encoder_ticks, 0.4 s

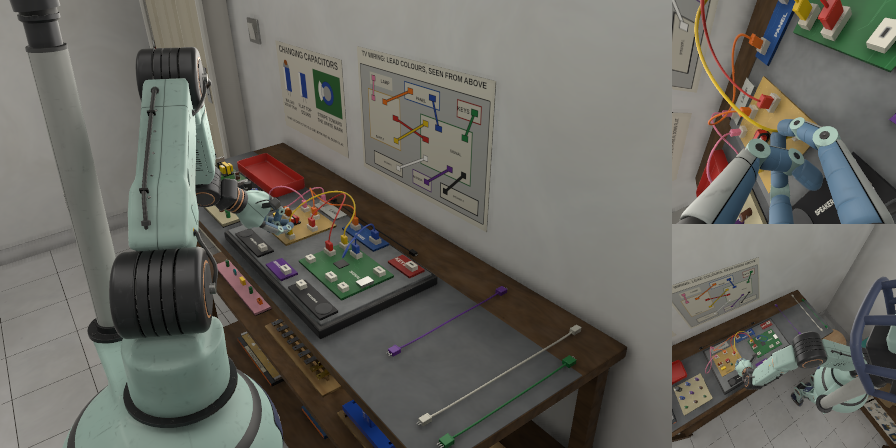R joints -64 48 102 -89 45 -39, 394 459 75, 74 0 -67, -67 1 -74, 13, tips 0 28 99, 7 -4 144, -7 -4 144. Torso joints 320. Base. Camera -115 -676 758, 43 76 -49, 84 -53 -8
1316,2596,3205,1041,2562,1603,13,0,28,99,7,-4,144,-7,-4,144,320,0,0,2048

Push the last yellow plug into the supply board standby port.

1321,2590,3204,1049,2556,1588,21,0,28,100,8,11,148,-7,10,148,319,0,0,2048
